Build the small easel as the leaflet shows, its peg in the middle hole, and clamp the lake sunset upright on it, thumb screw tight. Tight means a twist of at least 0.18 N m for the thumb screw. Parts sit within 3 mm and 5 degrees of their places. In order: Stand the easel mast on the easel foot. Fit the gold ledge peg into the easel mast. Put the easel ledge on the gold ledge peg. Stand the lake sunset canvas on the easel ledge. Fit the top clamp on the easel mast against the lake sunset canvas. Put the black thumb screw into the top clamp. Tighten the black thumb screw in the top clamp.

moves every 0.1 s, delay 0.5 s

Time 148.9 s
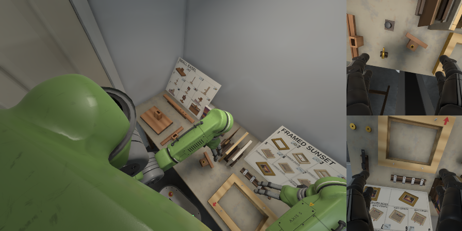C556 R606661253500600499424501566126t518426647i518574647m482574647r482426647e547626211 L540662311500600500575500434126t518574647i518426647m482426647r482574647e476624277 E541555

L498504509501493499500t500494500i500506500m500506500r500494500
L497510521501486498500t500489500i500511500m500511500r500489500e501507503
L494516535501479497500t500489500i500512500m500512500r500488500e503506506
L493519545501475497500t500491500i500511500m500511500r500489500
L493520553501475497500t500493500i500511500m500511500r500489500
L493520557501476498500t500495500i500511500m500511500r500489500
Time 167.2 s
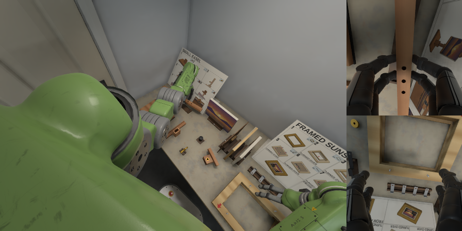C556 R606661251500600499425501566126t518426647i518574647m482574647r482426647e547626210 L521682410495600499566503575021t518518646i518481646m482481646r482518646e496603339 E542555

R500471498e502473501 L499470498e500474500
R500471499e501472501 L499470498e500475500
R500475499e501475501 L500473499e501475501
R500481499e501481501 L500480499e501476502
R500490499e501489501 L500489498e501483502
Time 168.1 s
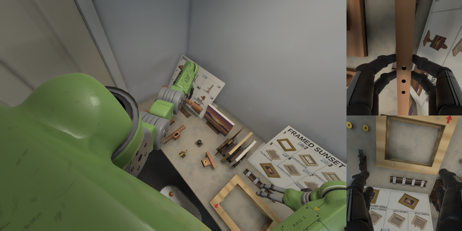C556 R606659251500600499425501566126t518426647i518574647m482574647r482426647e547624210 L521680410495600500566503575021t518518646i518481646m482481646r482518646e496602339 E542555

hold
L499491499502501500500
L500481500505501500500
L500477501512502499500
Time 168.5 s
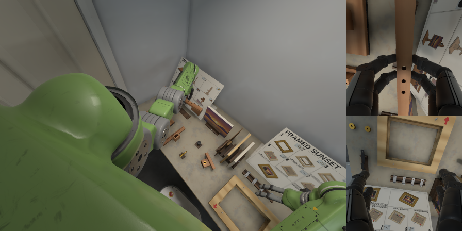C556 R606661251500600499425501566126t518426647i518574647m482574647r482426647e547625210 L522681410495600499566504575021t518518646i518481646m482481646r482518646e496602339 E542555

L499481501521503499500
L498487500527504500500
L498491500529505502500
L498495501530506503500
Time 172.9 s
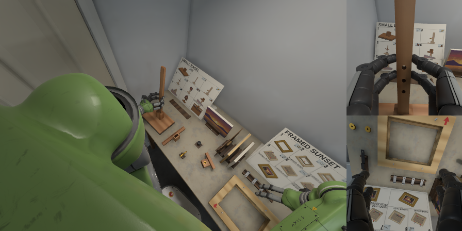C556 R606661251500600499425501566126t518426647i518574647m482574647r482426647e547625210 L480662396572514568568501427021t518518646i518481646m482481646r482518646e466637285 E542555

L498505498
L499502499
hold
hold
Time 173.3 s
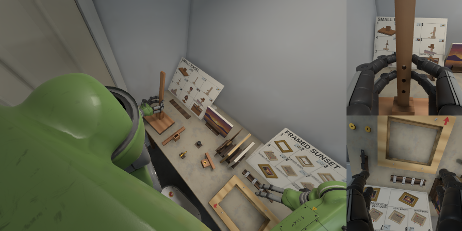C556 R606661251500600499425501566126t518426647i518574647m482574647r482426647e547625210 L479669395572513568568500427021t518518646i518481646m482481646r482518646e465638286 E542555

Lt500481492i500528488m500527488r500473488
Lt500494500i500515497m500514497r500485496
Lt500523506i500482506m500482506r500515505
Lt500547503i500456503m500459504r500539504
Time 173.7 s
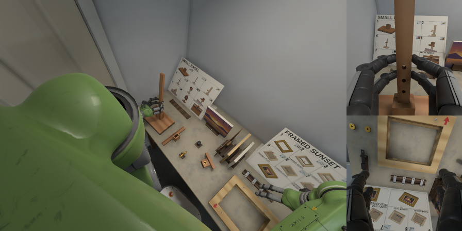C556 R606661251500600499425501566126t518426647i518574647m482574647r482426647e547625210 L478672395572513568568500427021t519518646i518481646m482481646r482518646e464638287 E542555

Lt500550499i500454501m500455502r500551500
Lt500533495i500465496m500464496r500541496
Lt500514496i500480495m500478495r500523495
hold
Lt500503499
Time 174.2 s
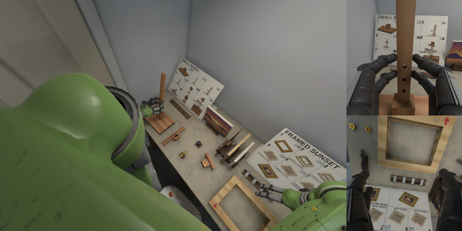C556 R606661251500600499425501566126t518426647i518574647m482574647r482426647e547625210 L478672395572514568568500427039t519529651i518474650m482475650r482524649e465638287 E542555

hold
hold
L491498490t500491500i500505500m500505500r500495500
L482497482t500487500i500511500m500511500r500489500
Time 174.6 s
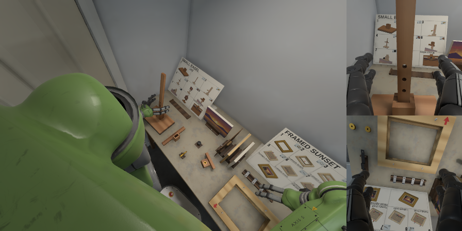C556 R606661251500600499425501566126t518426647i518574647m482574647r482426647e547625210 L478672395572514568568500427126t519573647i518430648m482430648r482572647e465638287 E542555

L476497479500497500500t500488500i500512500m500511500r500489500
L475498481499493499500t500491499i500511499m500510499r500490499
L478504489496485498500t500494500i500511500m500510499r500489500
L483509498494476496500t500495500i500511500m500510500r500489500
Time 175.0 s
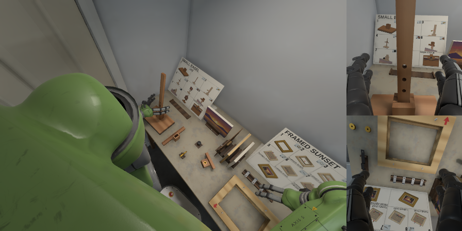C556 R606661251500600499425501566126t518426647i518574647m482574647r482426647e547625210 L478672395572514568568501427126t519575647i518427647m482427647r482574647e465638287 E542555

L489511503494472494500t500495500i500512500m500511500r500488500
L494512503494471492500t500494500i500512498m500512499r500489499
L497513502494470490500t500493500i500512492m500511495r500489494
L499513500495471489500t500492500i500512486m500512489r500488488
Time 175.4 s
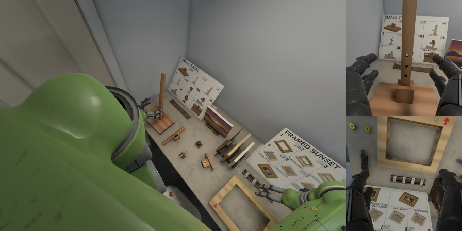C556 R606661251500600499425501566126t518426647i518574647m482574647r482426647e547625210 L468672387567514573574499432102t519559647i518441647m482441647r482560647e466638282 E542555

L502512497495472487500t500491498i500512486m500513485r500487485
L504510494495473486500t500491494i500511491m500511488r500489489
L505509491495478488500t500491491i500511497m500510494r500489495
L506508490496483490500t500491488i500510500m500510499r500490499
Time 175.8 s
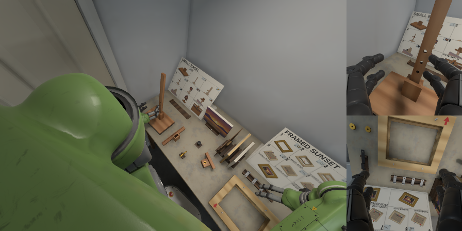C556 R606661251500600499425501566126t518426647i518574647m482574647r482426647e547625210 L463677389536517592593485466080t519552647i518456646m482454646r482546646e473638270 E542555

L507506492497486491500t500489490i500505500m500507500r500495500
L508503492497486490500t500490493i500505500m500505500r500495500
L512503486495483486500t500491497i500504500m500505500r500495500
L516504478494479483500t500493499
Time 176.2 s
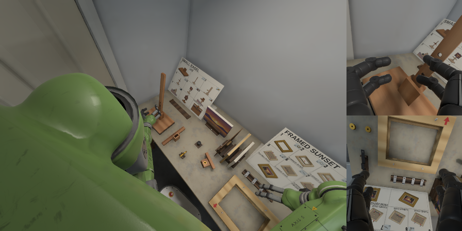C556 R606661251500600499425501566126t518426647i518574647m482574647r482426647e547625211 L463681389502521598594466505053t519541643i518471631m482470631r482530631e474638258 E542555

L520504472493477481500t500495500
L522503469492477480500t500496500
L525502467491478479500t500496500
L526501464491479479500t500499499i500503499m500503499r500497499
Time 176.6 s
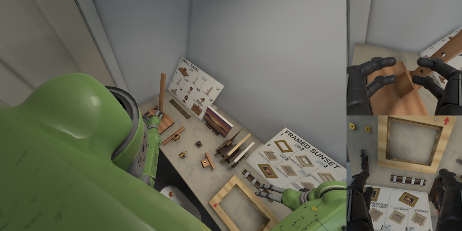C556 R606661251500600499425501566126t518426647i518574647m482574647r482426647e547625210 L465684385485527595584454527032t519527631i518479631m482478631r482522631e470643252 E542555

L527499461490480479500t500498498i500506497m500506497r500494497
L528498459489480479500t500499500i500499500m500499500r500501500
L527499457488481478500i500498501m500498501r500502501
L526500457487481478500
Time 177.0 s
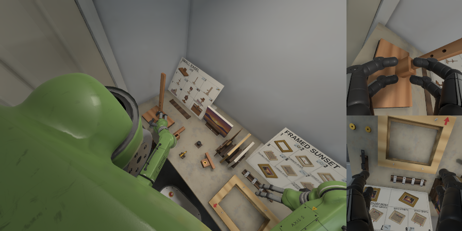C556 R606661252500600499425501566126t518426647i518574647m482574647r482426647e547625211 L474685373465544583555438556023t518521631i518482631m482482631r482518631e461642253 E542555

L525501459486481478500e503502509
L525502461485482478500i500499500r500501500e505502507
L524503463484483478500e504501503
L522505465484483479500e504499500
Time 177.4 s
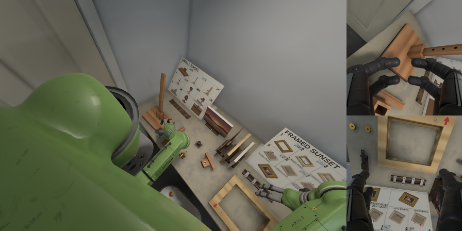C556 R606661251500600499425501566126t518426647i518574647m482574647r482426647e547625210 L485685355461565565516436575018t518519630i518484630m482484630r482516630e456642259 E542555

L520507466483483479500e502500496
L519510467483484479500
L518518469484487481500
L517524473486489484500
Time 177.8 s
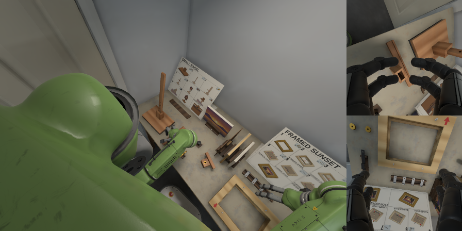C556 R606660251500600499425501566126t518426647i518574647m482574647r482426647e547625211 L496686338472587541477452585020t518518631i518482631m482482631r482518631e456642262 E542555

L511523483491493490500
L504517492
L501510498499500498500
hold
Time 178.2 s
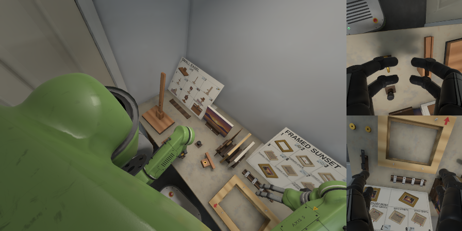C556 R606660251500600499425501566126t518426647i518574647m482574647r482426647e547625211 L505690323493599515447484583021t518518631i518482631m482482631r482518631e456642260 E542555

hold
hold
hold
hold
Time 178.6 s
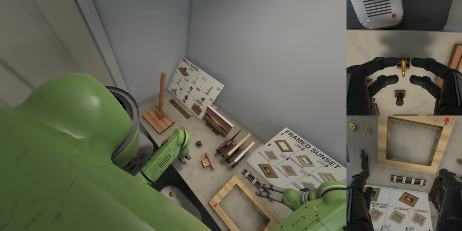C556 R606660251500600499425501566126t518426647i518574647m482574647r482426647e547625211 L510698316503600504439499579021t518518631i518482631m482482631r482518631e455642258 E542555

L499500500
hold
L499500500
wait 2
L500501500
L501509501
L502517501500499500500
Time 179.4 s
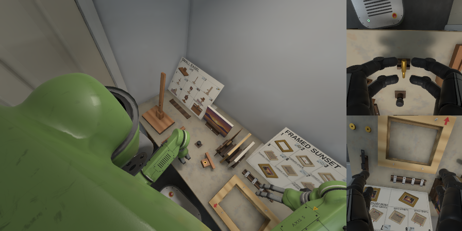C556 R606660251500600499425501566126t518426647i518574647m482574647r482426647e547625211 L510699316504600504439500579021t518518631i518482631m482482631r482518631e455642257 E542555

L502519501
L501518500
L500515500
L500511500
L500508499
L500506499
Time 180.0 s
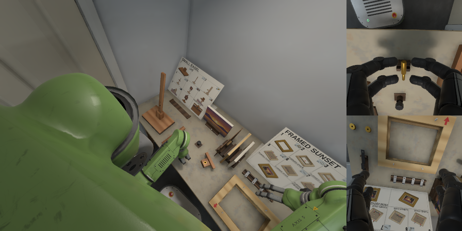C556 R606660251500600499425501566126t518426647i518574647m482574647r482426647e547625211 L510703317504600504439500579021t518518631i518482631m482482631r482518631e455642258 E542555

hold
L499503500m500499501
Lt500495500i500505500m500504501r500496501
hold
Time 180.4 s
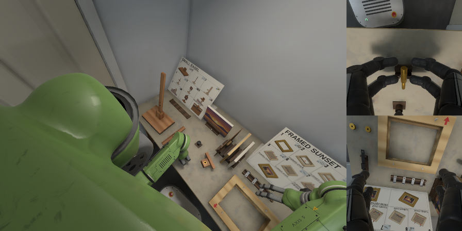C556 R606660251500600499425501566126t518426647i518574647m482574647r482426647e547625211 L511709317504600504439500579021t518518631i518482631m482482631r482518631e455643258 E542555

Lt500495500i500505500r500496501
Lt500497500i500505500m500504501r500496501
Lt500497500i500505500m500504501r500496501
Lt500497500i500505500m500504501r500496501
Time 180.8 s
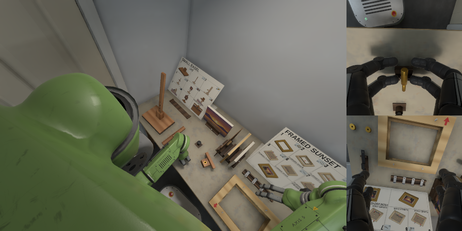C555 R606660252500600499425501566126t518426647i518574647m482574647r482426647e547625211 L511710317505600504439500579021t518518631i518482631m482483630r482518630e456643259 E542555

Lt500496500i500505500m500499501r500501501
Lt500496500i500505500
Lt500496500i500504500
Lt500496500
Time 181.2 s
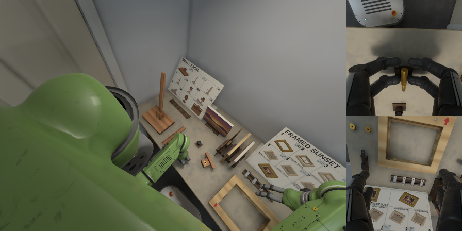C556 R606660252500600499425501566126t518426647i518574647m482574647r482426647e547625211 L511710317505600504439500579009t519513631i518487631m482487629r482514630e455643259 E542555

Lt500500499i500503498m500501500r500499500
Lt500498498i500506496m500504499r500496499
L499500500t500499497
L499496500t500497498i500506497m500505499r500495499
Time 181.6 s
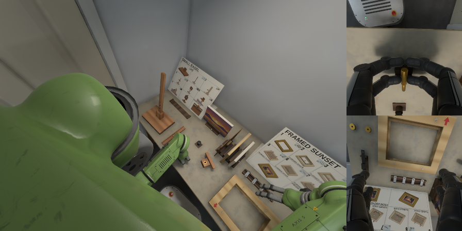C556 R606660252500600499425501566126t518426647i518574647m482574647r482426647e547625211 L511710317505600504439500579000t519508631i518493631m482488630r482513630e455643259 E542555

L499491500i500506496m500506498r500495498
L500487499t500496498i500507496r500494497
L500486499m500507497r500493497
L499487500t500495497i500508495m500508496r500492496
L499490500i500509495r500491496
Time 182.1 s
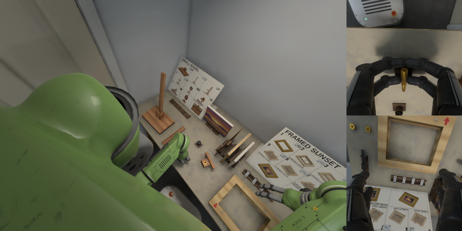C556 R606660252500600499425501566126t518426647i518574647m482574647r482426647e547625211 L511710317504600504439500579000t519508630i518495630m482488630r482512630e455643258 E542555

Lt500494497i500509495m500509495r500491495
Lt500494496i500510494m500510494r500490494
Lt500493496i500511493m500511494r500489494
Lt500493495i500512492m500512493r500488493
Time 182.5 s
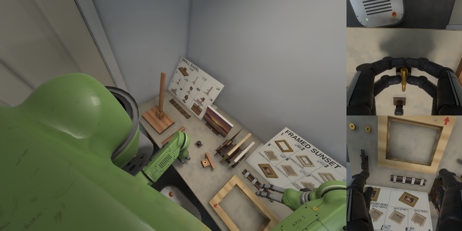C556 R606660251500600499425501566126t518426647i518574647m482574647r482426647e547625211 L511705317504600504439499579000t519507630i518496630m482488630r482512630e455643258 E542555

L500494502499500502500t500492495m500513493
L501484507499500505500i500513491m500513492r500487492
L498480519499500509500t500491494m500514491r500486491
L489484535498499514500i500514490m500514491
L480487545497498514500
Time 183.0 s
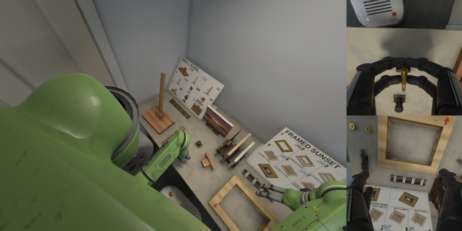C556 R606660251500600499425501566126t518426647i518574647m482574647r482426647e547625211 L511704317504600504439500579000t519507630i518496630m482488630r482512630e455642258 E542555

L473486547497498511500
L467483545498498507500
L463481542499498504500
L460479540499498502500
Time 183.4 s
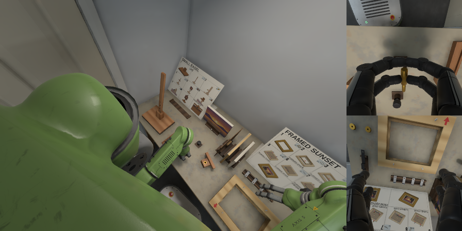C556 R606660252500600499425501566126t518426647i518574647m482574647r482426647e547625211 L510699321497600503439496579000t519507630i518496630m482489630r482512630e460643263 E542555

L460477538
L461476537499499501500
L463474537499499500500
L463474538499498499500
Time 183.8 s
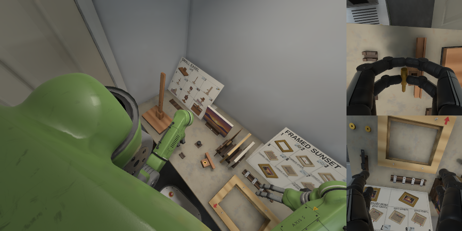C556 R606660251500600499425501566126t518426647i518574647m482574647r482426647e547625210 L499693339482598498438490578000t519507630i518496630m482489630r482512630e471643275 E542555

L463474539499498497500
L466478539499498496500
L470484540499498495500
L480493534499498495500
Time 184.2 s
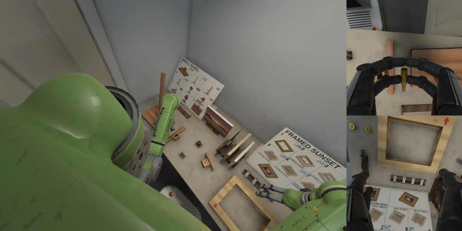C556 R606660251500600499425501566126t518426647i518574647m482574647r482426647e547625210 L484684356481598496436491576000t519507630i518496630m482489630r482512630e474639286 E542555

L493503523
L502508511
L505507504
L504503501
